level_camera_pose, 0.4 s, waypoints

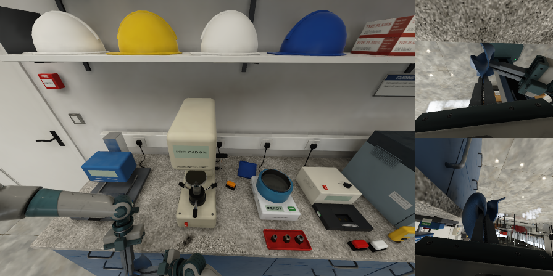R -273 800 156, -88 47 3, -3 0 -100, 5. L -302 730 155, 7 87 -49, 99 0 15, 3. Camera 1658, 0 56 83, 100 0 0
R432700289412547503497500400005 L424682289507587451599500515003

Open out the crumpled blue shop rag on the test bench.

R438704285412547502498500400000 L424682289507587451599500515005
